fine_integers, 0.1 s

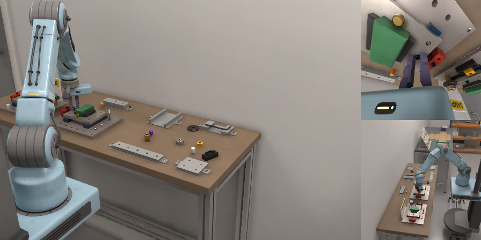R 511 293 58, 0 0 -100, -72 69 0, 12. Base. Camera -611 -850 743, 78 45 -43, 50 -87 0
51075,29298,5826,12387,-28866,45,1231,0,0,0

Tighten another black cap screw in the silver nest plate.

50904,29071,5826,18456,-25426,45,1231,-1,-1,0
